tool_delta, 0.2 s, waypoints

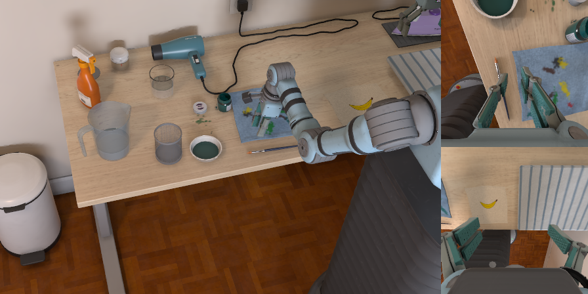R 648 1138 1456, 0 100 0, 96 0 28, 120. L 170 1342 1228, -15 99 6, -6 -7 100, 26. Camera 1415, 3 76 65, 100 -4 0

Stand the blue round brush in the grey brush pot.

R500500499500500500500 L486477505506489488500
